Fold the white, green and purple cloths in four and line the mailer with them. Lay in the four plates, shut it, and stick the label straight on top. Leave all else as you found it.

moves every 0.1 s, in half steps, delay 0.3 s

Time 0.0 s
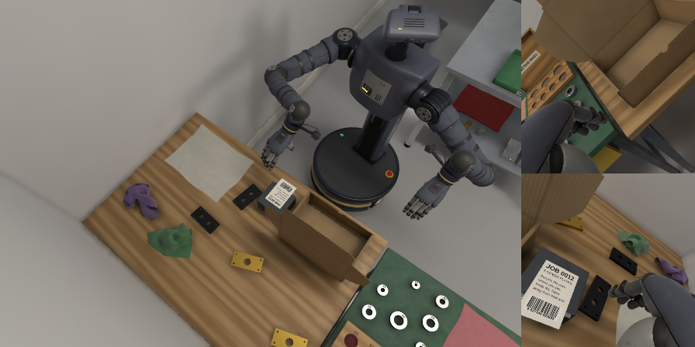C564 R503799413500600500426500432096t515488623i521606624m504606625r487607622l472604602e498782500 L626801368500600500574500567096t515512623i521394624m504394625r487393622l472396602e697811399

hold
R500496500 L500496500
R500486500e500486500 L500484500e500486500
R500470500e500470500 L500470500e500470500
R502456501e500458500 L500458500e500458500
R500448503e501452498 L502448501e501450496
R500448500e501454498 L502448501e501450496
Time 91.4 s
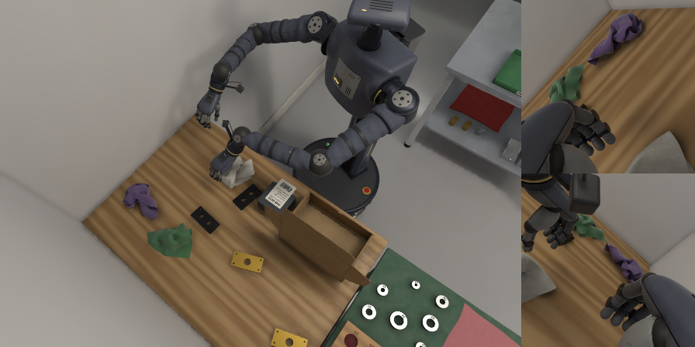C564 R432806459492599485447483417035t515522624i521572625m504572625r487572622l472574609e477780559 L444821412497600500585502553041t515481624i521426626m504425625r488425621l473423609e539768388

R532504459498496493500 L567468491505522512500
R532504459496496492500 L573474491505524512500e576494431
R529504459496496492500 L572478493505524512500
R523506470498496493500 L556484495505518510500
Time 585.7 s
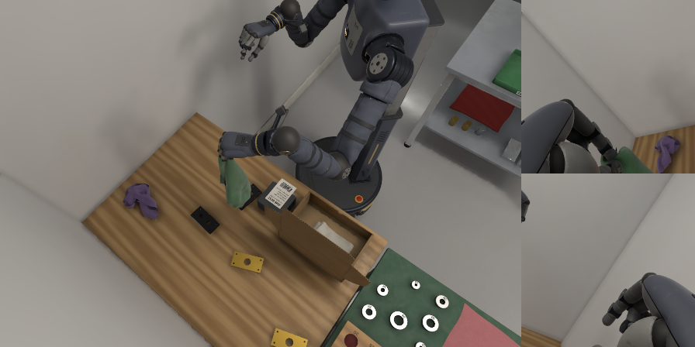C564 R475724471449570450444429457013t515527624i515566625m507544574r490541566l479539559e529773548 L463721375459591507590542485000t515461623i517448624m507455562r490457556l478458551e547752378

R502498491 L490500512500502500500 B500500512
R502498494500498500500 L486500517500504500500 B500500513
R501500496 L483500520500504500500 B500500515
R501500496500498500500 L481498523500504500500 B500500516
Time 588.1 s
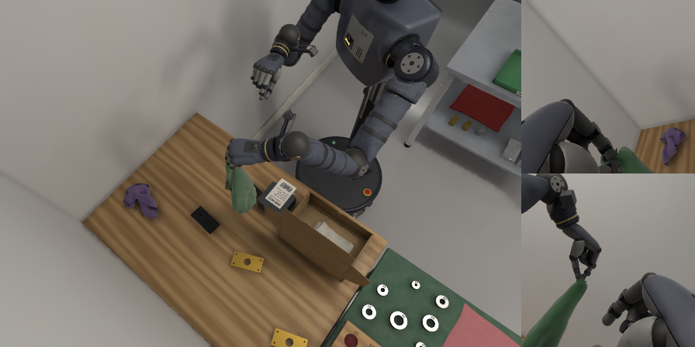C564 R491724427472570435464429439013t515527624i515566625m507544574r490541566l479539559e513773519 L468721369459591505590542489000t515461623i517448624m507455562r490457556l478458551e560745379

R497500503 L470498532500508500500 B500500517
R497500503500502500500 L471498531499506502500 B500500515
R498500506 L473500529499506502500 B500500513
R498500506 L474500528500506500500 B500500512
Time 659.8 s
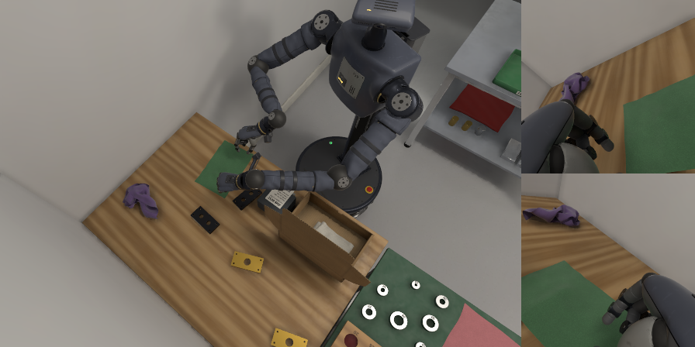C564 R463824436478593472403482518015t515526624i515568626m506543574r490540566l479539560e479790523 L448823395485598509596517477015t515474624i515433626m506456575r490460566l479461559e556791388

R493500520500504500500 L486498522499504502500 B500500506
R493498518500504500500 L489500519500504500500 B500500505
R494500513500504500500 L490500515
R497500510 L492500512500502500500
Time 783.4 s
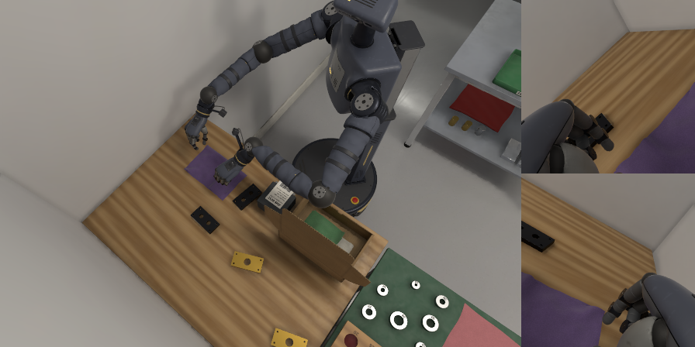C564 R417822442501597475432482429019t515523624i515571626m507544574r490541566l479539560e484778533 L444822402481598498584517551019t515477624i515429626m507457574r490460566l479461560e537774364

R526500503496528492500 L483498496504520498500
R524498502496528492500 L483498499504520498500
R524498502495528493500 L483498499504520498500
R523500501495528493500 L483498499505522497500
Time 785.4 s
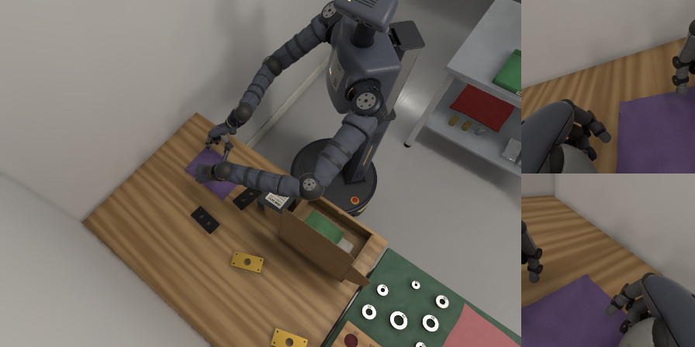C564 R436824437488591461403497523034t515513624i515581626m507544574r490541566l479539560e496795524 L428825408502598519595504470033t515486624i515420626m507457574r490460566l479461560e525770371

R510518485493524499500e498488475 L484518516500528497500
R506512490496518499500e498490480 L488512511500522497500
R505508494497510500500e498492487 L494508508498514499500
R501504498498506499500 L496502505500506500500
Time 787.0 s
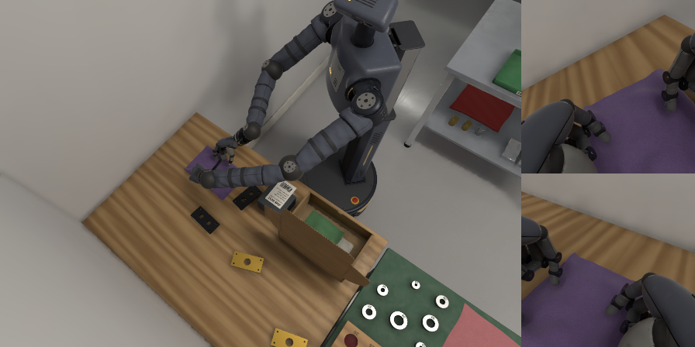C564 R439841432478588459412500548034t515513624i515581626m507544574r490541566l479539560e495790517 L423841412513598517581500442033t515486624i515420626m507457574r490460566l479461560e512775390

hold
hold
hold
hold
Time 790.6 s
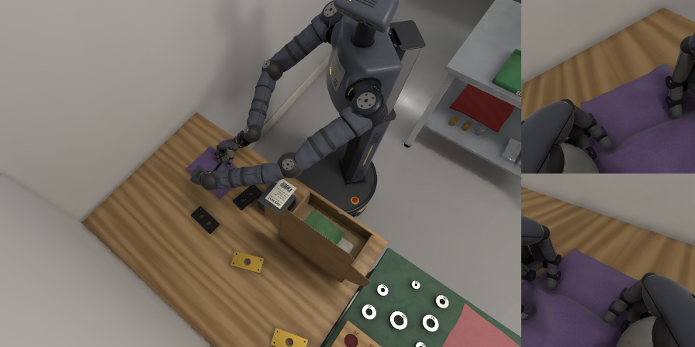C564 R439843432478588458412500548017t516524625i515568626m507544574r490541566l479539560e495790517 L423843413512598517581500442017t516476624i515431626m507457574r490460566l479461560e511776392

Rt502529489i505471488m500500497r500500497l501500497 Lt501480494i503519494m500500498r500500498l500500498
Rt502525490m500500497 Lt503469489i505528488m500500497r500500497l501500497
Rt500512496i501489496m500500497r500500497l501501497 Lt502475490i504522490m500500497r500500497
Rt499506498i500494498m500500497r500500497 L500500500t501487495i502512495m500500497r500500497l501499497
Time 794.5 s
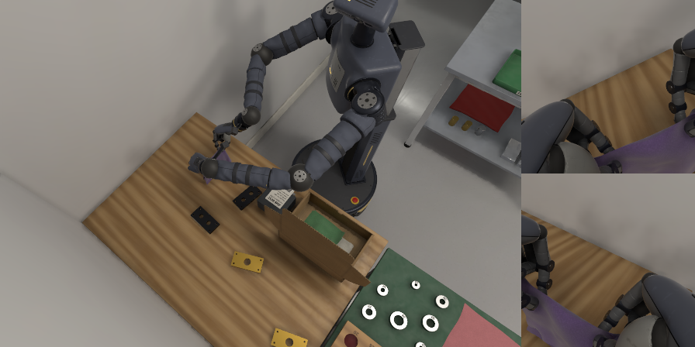C564 R440814435478589461409495540000t516538623i517553624m507545564r490543557l478542551e483773524 L427813414508597521584505447000t516461623i517446624m507455563r490457556l478458551e520766374

R510462516503490503500e488476524 L521464512502490504500
R513464519503488505500 L524464515503488505500
R513464522503488505500 L527464518505488504500
R515466523505486504500 L529464522505488504500
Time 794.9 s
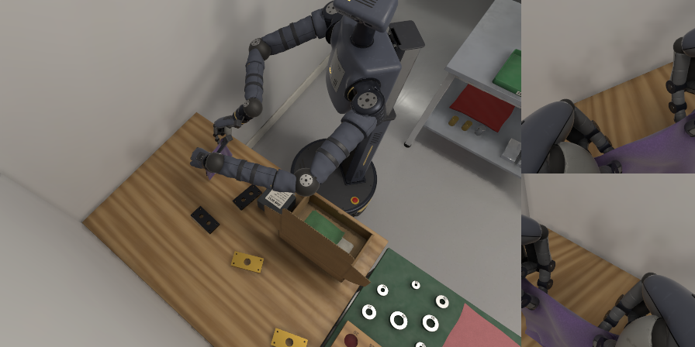C564 R442805438478589461406492534000t516538623i517553624m507545564r490543557l478542551e481769529 L430805416504597523587508452000t516461623i517446624m507455563r490457556l478458551e525763368

R515466526505486504500 L529466525502486504500e525478477
R517470530503486505500 L531468526502486504500
R518470531503484505500 L532468527503484505500
R518470531503482505500e499494544 L536470528503482505500
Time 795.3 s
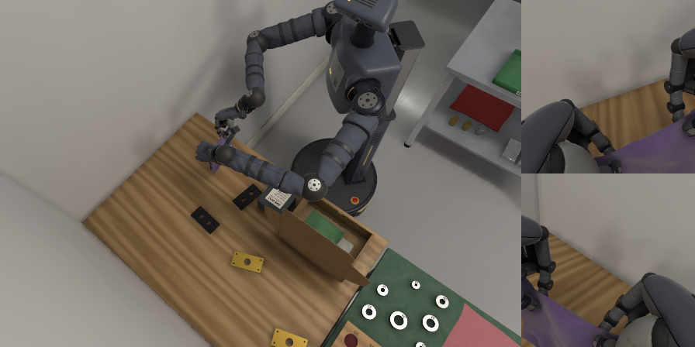C564 R445798442479590461404488524000t516538623i517553624m507545564r490543557l478542551e479765537 L436797420499597526591512461000t515461623i517446624m507455563r490457556l478458551e531760363

R520472532503482505500 L538472529503482505500
R520474535505482504500 L538474532505482504500
R519474537505482504500 L540476534505480504500
R519476537503480505500 L540480534502480504500
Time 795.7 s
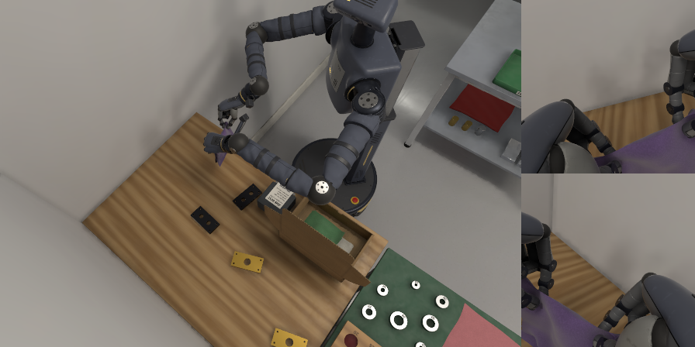C564 R449791449480590461402483512000t517538623i517553624m507545564r490543557l478542551e479763546 L443791425491596527595516473000t515461623i517446624m507455563r490457556l478458551e536757359

R517478535503482505500 L540482534502482504500
R514486527502486504500 L531486526502486504500
R509492518503490503500 L518490515502490504500
R505498507 L508496506
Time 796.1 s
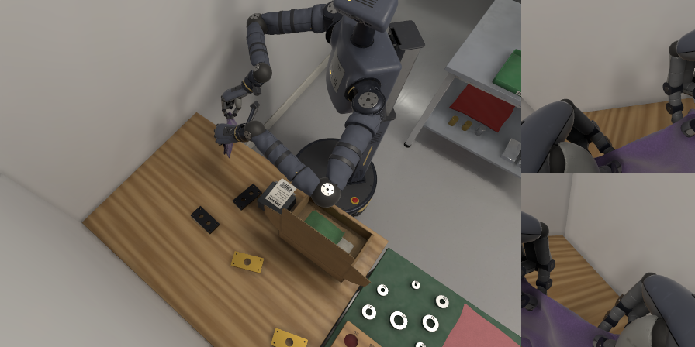C564 R453786457481590461402479498000t517538623i517553624m507545564r490543557l478542551e480761557 L451786432484595527597520487000t515461623i517446624m507455563r490457556l478458551e538757358

hold
L500500500
hold
hold
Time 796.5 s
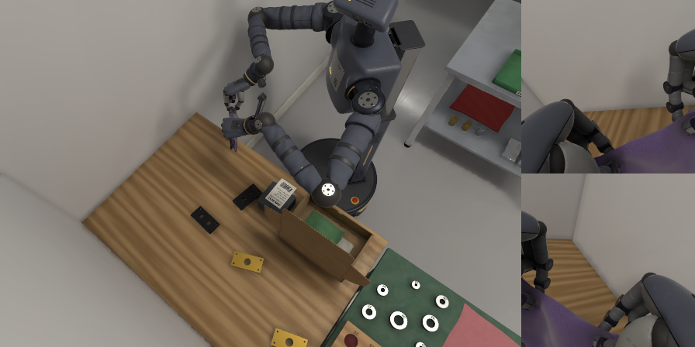C564 R455784460482591462403477492000t517538623i517553624m507545564r490543557l478542551e481760561 L455784435480594527597523493000t515461623i517446624m507455563r490457556l478458551e538758358

hold
hold
hold
hold
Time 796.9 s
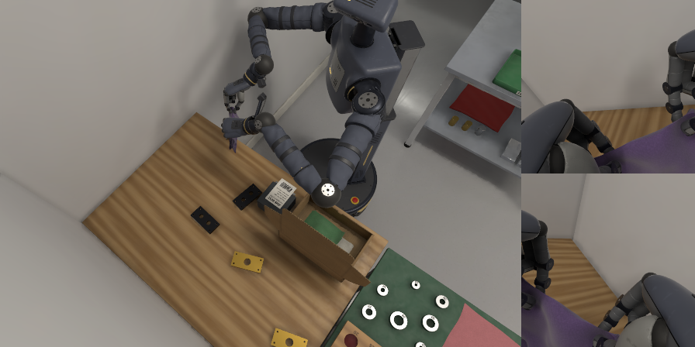C564 R455784460482591462403477492000t517538623i517553624m507545564r490543557l478542551e481760561 L455784435480594527597523493000t515461623i517446624m507455563r490457556l478458551e538758358

hold
hold
hold
hold
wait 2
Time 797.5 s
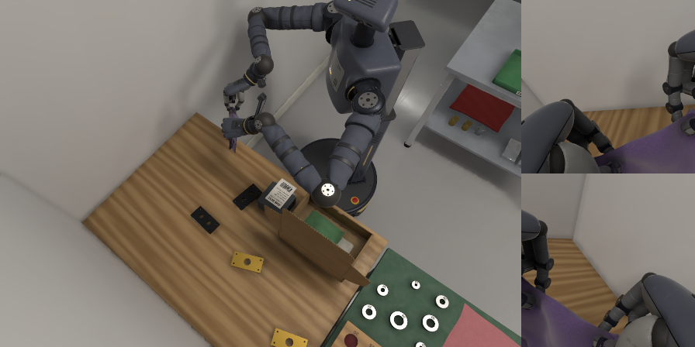C564 R455784460482591462403477492000t517538623i517553624m507545564r490543557l478542551e481760561 L455784435480594527597523493000t515461623i517446624m507455563r490457556l478458551e538758358

hold
hold
hold
hold
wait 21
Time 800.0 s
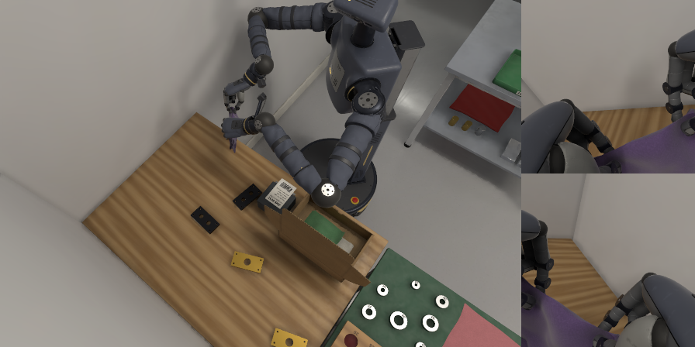C564 R455784460482591462403477492000t517538623i517553624m507545564r490543557l478542551e481760561 L455784435480594527597523493000t515461623i517446624m507455563r490457556l478458551e538758358

hold
B500500504
B499500512
B498500523
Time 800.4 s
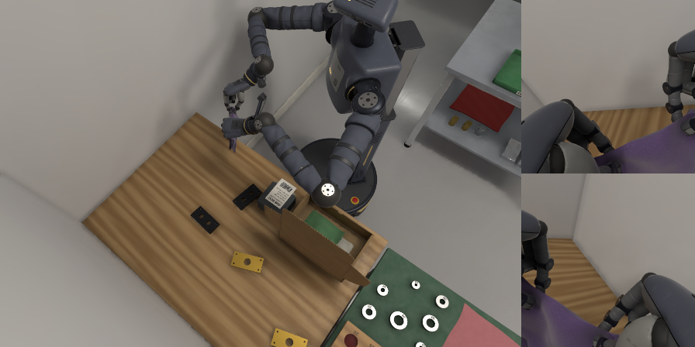C564 R455784460482591462403477492000t517538623i517553624m507545564r490543557l478542551e481760561 L455784435480594527597523493000t515461623i517446624m507455563r490457556l478458551e538758358

L503500497 B498500533
L504498495500498500500 B497500542
R501500496 B496500550
B496500558
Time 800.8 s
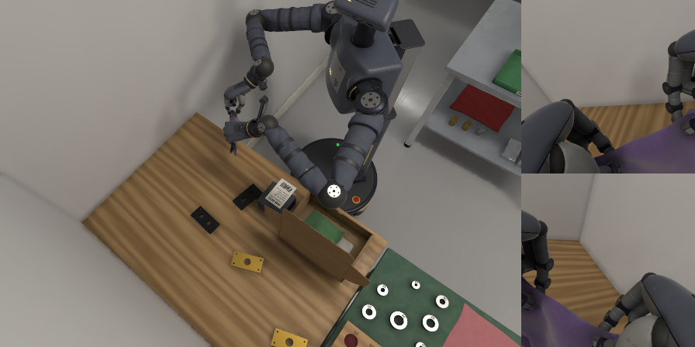C564 R457784452485591460404478486000t517538623i517553624m507545564r490543557l478542551e477760554 L459784428478594526597523499000t515461623i517446624m507455563r490457556l478458551e547758355

L501500498 B495500565
Lt502488496 B495500571
B494500575
B494500578
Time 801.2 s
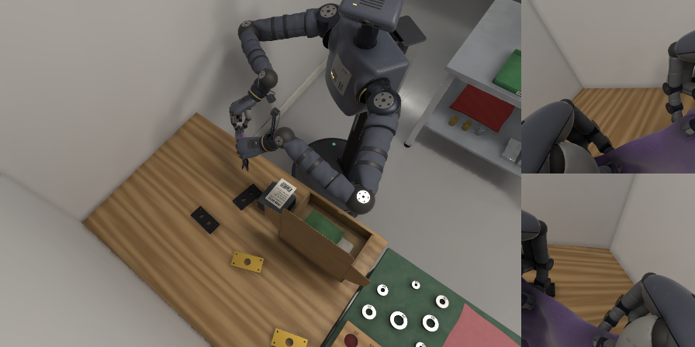C564 R467785431492591459407478470000t517538623i517553624m507545564r490543557l478542551e469760535 L473784407474594522596522516000t515461623i517446624m507455563r490457556l478458551e572757351

B494500580
R502498501 B494500582
B494500581
B494500579
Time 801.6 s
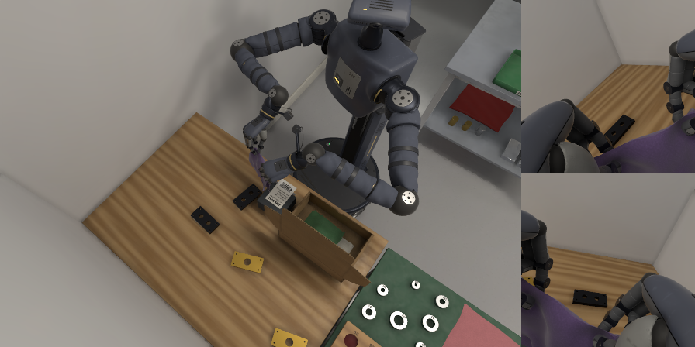C564 R485784406501591458417478449000t517538623i517553624m507545564r490543557l478542551e464760508 L497784384470594515590522538000t515461623i517446624m507455563r490457556l478458551e606757352

B495500576
B495500571
B495500565
B495500558
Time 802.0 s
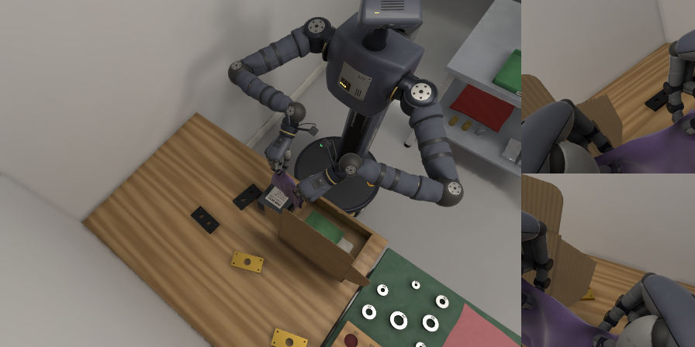C564 R510784385511591459431478431000t517538623i517553624m507545564r490543557l478542551e465760479 L526784366467594508578522558000t515461623i517446624m507455563r490457556l478458551e639757361

B496500551
R499500502 B497500542
L497500500 B497500533
L496500502 B498500523
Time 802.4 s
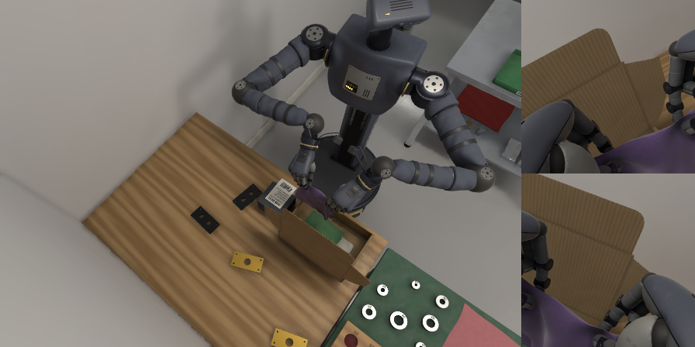C564 R531784374518591462444477420000t517538623i517553624m507545564r490543557l478542551e470760458 L550784358466594502567523571000t515461623i517446624m507455563r490457556l478458551e663757373

R496500502 B499500512
L496498502
R496500502
hold
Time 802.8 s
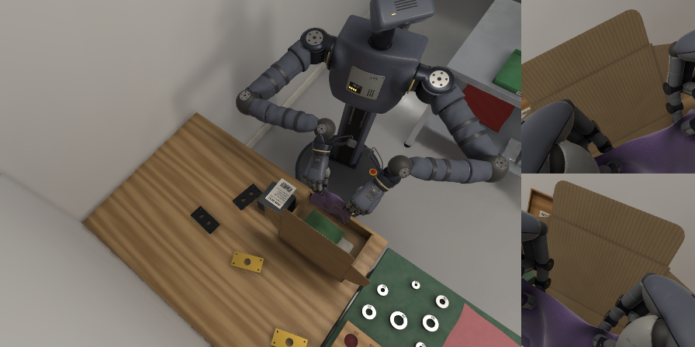C564 R541784370521591463451477416000t517538623i517553624m507545564r490543557l478542551e473760450 L561784356466594499561523576000t515461623i517446624m507455563r490457556l478458551e672758379

hold
hold
hold
hold
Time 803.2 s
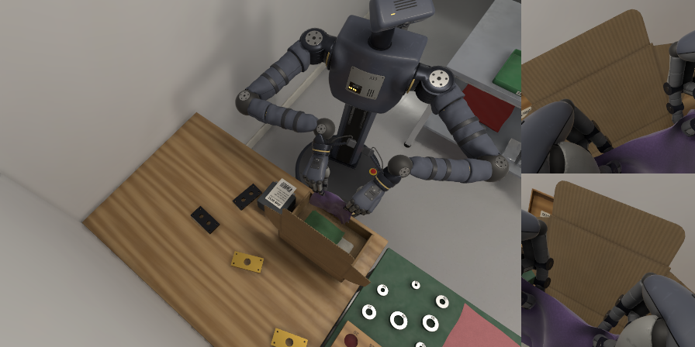C564 R540784371521591463450478416000t517538623i517553624m507545564r490543557l478542551e473760450 L560784356466594499561522576000t515461623i517446624m507455563r490457556l478458551e671758379

hold
hold
hold
hold
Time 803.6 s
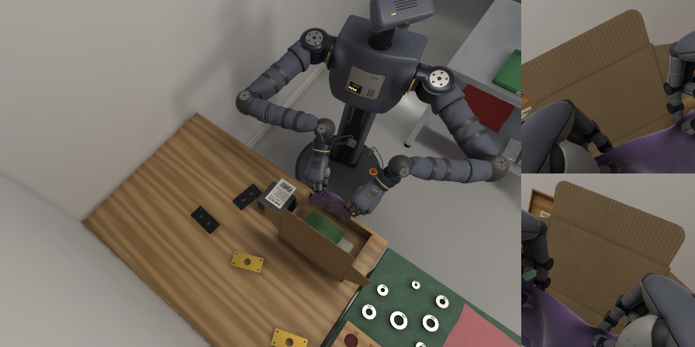C564 R540784371521591463450478416000t517538623i517553624m507545564r490543557l478542551e473760450 L560784356466594499561522576000t515461623i517446624m507455563r490457556l478458551e671758379

hold
hold
hold
hold
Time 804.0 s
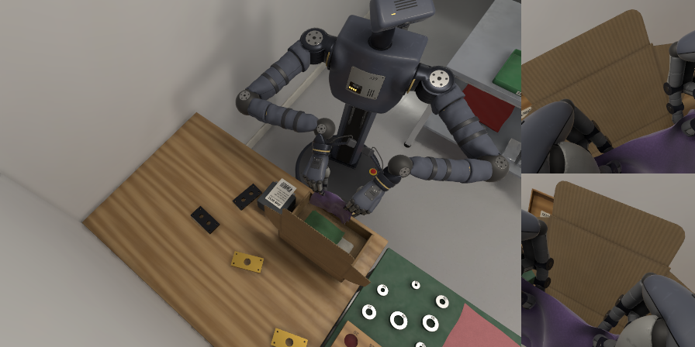C564 R540784371521591463450477416000t517538623i517553624m507545564r490543557l478542551e473760450 L560784356466594499561522576000t515461623i517446624m507455563r490457556l478458551e671758379

hold
hold
hold
hold
hold
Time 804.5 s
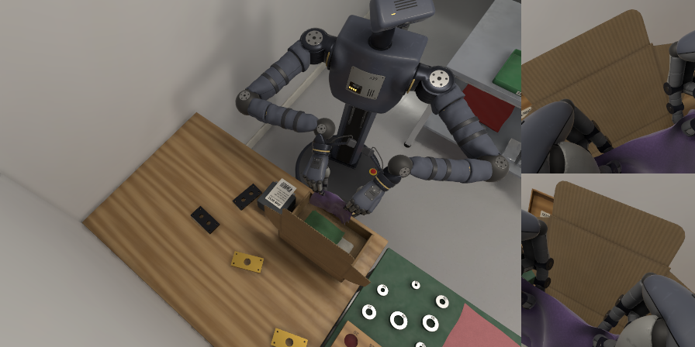C564 R540784371521591463450477416000t517538623i517553624m507545564r490543557l478542551e473760450 L560784356466594499561522576000t515461623i517446624m507455563r490457556l478458551e671758379

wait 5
R506500502 L505500504
R512500505498498499500 L512500508498498499500
R525502511497496495500 L525504513498496496500
R534504516496496492500 L534508518497496495500
R537508518497496495500 L539512519497496495500
R537512515497498497500 L537514518
R538514517498500499500 L535516517498500499500
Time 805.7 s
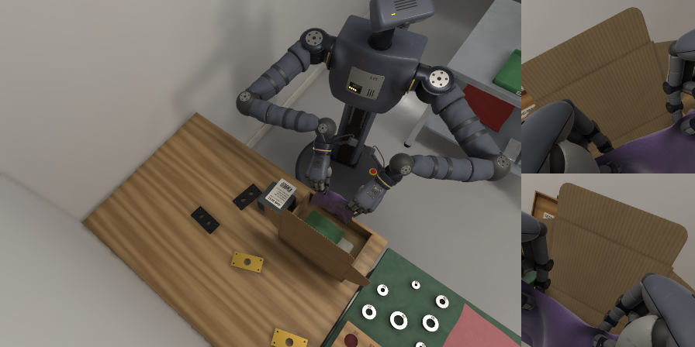C564 R544785372524589462451478416000t517538623i517553624m507545564r490543557l478542551e474762450 L564784358468595498560522577000t515461623i517446624m507455563r490457556l478458551e675757381

R539516519500502497500 L537518515498502499500
R543520520500504500500e532512475 L540522518501504498500
R544524519500506500500e536514473 L540524518500506500500
R543528518500506500500e536520476 L538528514500506500500
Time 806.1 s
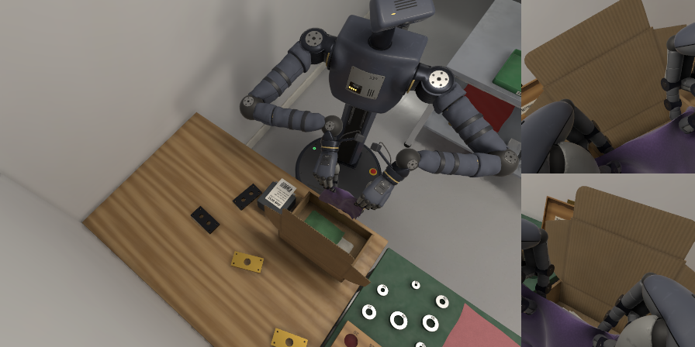C564 R552787375526588461451477416000t517538623i517553624m507545564r490543557l478542551e478766446 L572788362470595495560523577000t515461623i517446624m507455563r490457556l478458551e683757386

R537532515500506500500e534524482 L533530510500506500500
R527536512500506500500e529524488 L523532507500506500500
R516538509 L513532506
R506540505 L504538501
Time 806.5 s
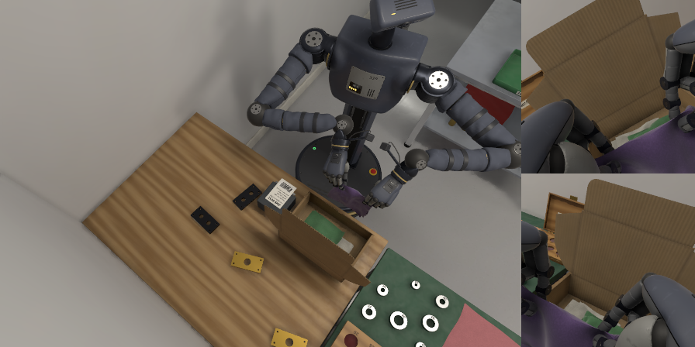C564 R561793379525588460448477418000t517538623i517553624m507545564r490543557l478542551e486770441 L580793365470595497563522574000t515461623i517446624m507455563r490457556l478458551e692756393

R500542500 L498544499
R495546496 L494548495
R492546494e495514512 L494546492
R491538489 L492540488
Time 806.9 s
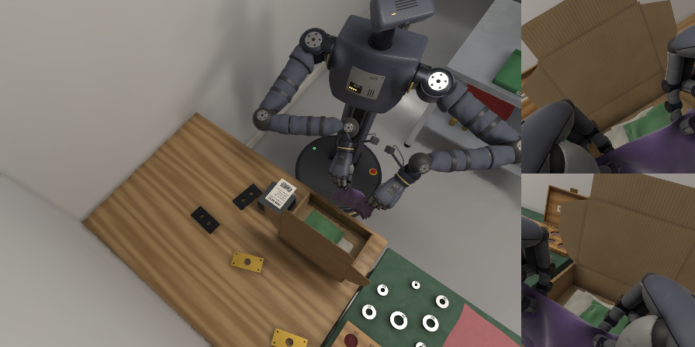C564 R564801381524588459446477419000t517538623i517553624m507545564r490543557l478542551e488775442 L583801366470595497565522573000t515461623i517446624m507455563r490457556l478458551e693758395

R487528484 L489532485
R481524476 L484524476500500500500
R475522468 L477518468
R473518464 L471516463
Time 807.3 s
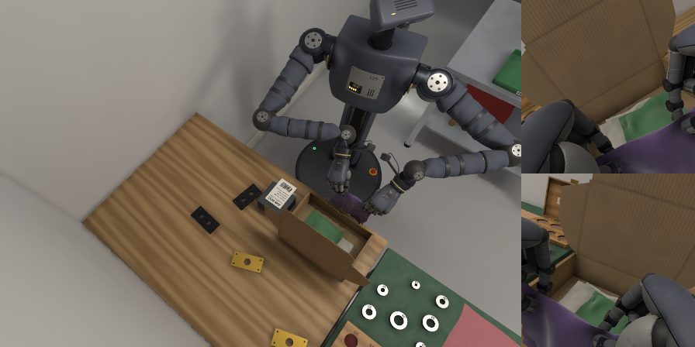C564 R563810379524588460446477419000t517538623i517553624m507545564r490543557l478542551e487778444 L581810364470595497565522573000t515461623i517446624m507455563r490457556l478458551e691762393

R471516463e490490502 L468516463
R471516463 L472516466e468510479
R473516464 L474516465
R473516467 L476516467
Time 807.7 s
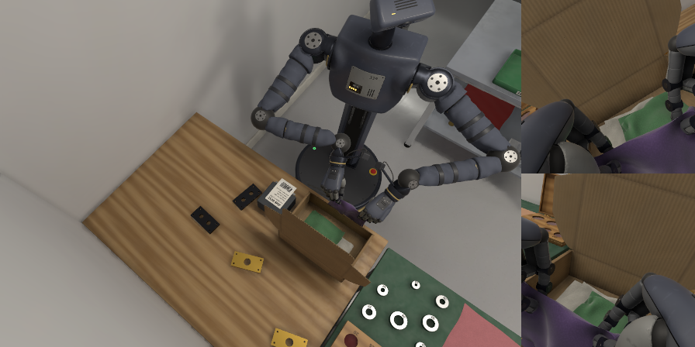C564 R557815372524588460446477419000t517538623i517553624m507545564r490543557l478542551e485777446 L576815357470595497565522573000t515461623i517446624m507455563r490457556l478458551e685766389

R475518468 L476518467
R475518468 L476518467
R476520467 L476520467
R476522469 L477522468
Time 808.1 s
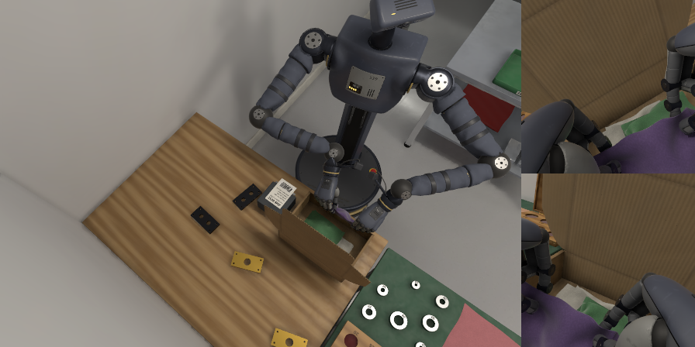C564 R551818364524588460446477419000t517538623i517553624m507545564r490543557l478542551e484777447 L570818349470595498565522573000t515461623i517446624m507455563r490457556l478458551e678768385

R478524471e501500498 L479524472
R478526473e503500497 L481526473
R479526472 L481528473
R481528473 L478530473
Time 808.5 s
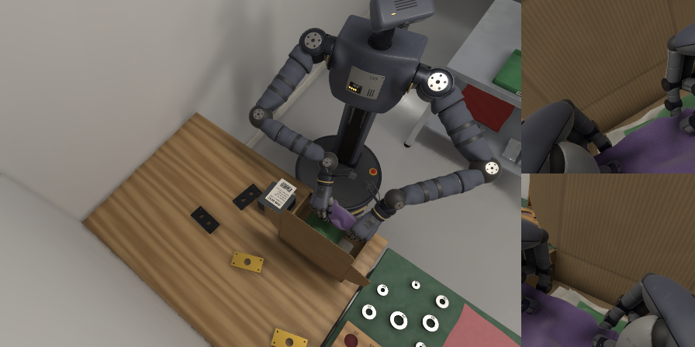C564 R546823357524588460446478419000t517538623i517553624m507545564r490543557l478542551e484778447 L565823342470595498565522573000t515461623i517446624m507455563r490457556l478458551e671771383

R481528473 L476530472
R479528472 L478528471
R478524471499502502500 L479524472499500502500
R476524472496502502500 L481524473497500503500e470506493
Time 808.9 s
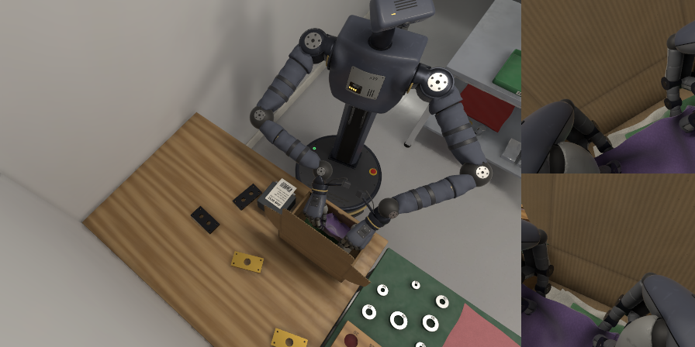C564 R542829351524588460446478419000t517538623i517553624m507545564r490543557l478542551e486779446 L560829337470595498565522573000t515461623i517446624m507455563r490457556l478458551e664774381

R479522475495500503500 L481522473495500503500
R486518483 L486514480
R491510489 L491510489
L497504495499500502500
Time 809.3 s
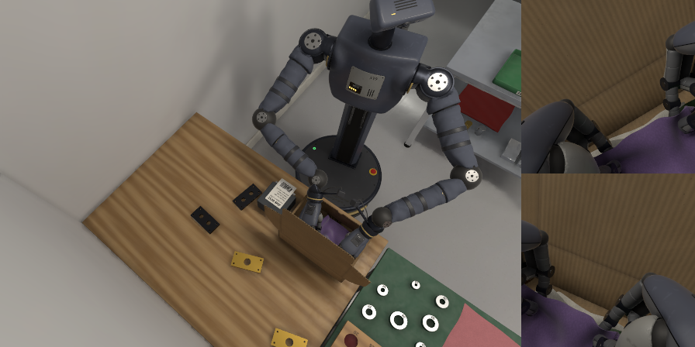C564 R537835345523588458446476419000t517538623i517553624m507545564r490543557l478542551e488781446 L556835330469595497565524573000t515461623i517446624m507455563r490457556l478458551e658775379

hold
R500500500499500502500
hold
hold
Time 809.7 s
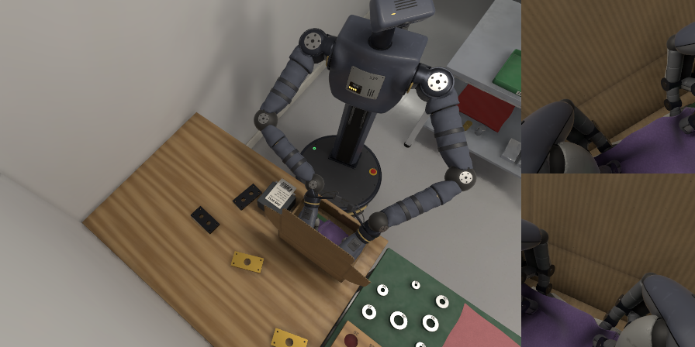C564 R535837343523588457447475419000t517538623i517553624m507545564r490543557l478542551e489782445 L554837328468595495565525572000t515461623i517446624m507455563r490457556l478458551e656776379

hold
hold
hold
hold
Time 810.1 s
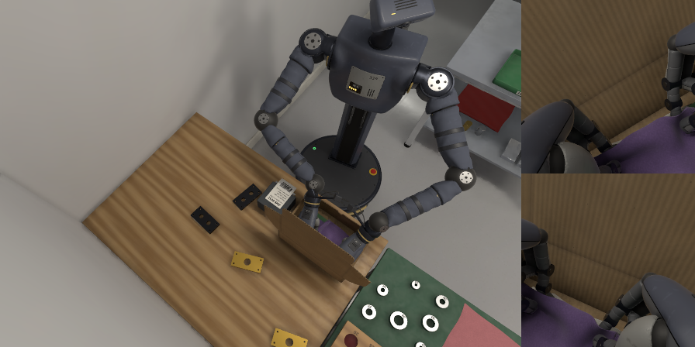C564 R535837343522588457447474419000t517538623i517553624m507545564r490543557l478542551e489782445 L554837328468595495564526572000t515461623i517446624m507455563r490457556l478458551e656776379

hold
R498500499t499504499i500497499m500499501l500500501 L500502500t502490496i502510496m500500501r500500501
R498502499t499498500i499503500m500498503r500500503 Lt501499499i500501499m500502503r500500503l501501503
R498504499t498492501i498511501m500497506r500499504l500499504e500496497 L497502500t501509501i499491501m500500506r500502508l501503505
R497504500t499490501i499513501m499500505r500498507l501498507 L497502500t500512502i498488502m499501506r500501506l500502504
Rt499492501i499509501m499500504 Lt500511502i499489502m499500505
Rr500499505l501499503 Lr500500502l500500502
R500500500m500500502r500500502l500500501 Lt500502500m500500502
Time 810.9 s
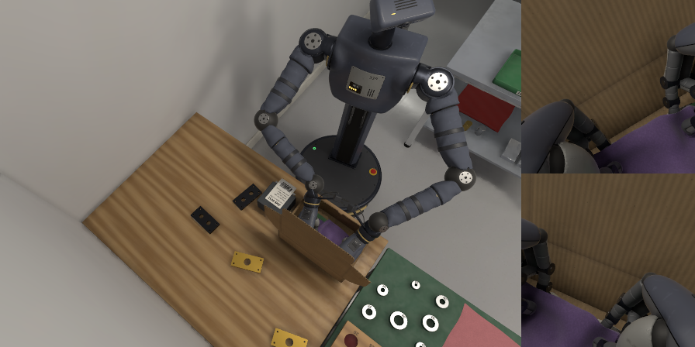C564 R535837343522588457447474419006t515531624i516562625m507543569r490541561l478540556e489781445 L554837328468595495564526572005t515467624i516439625m507456568r490459562l479461556e656777379

Rm500500502l500500501 Lm500500502r500500502
Rm500500502 Lm500500502r500500502l500500502
Rm500500502 Lm500500502
R500498500 Lm500500502r500501501
R497494497503500497500m500501501 L497494497501500498500
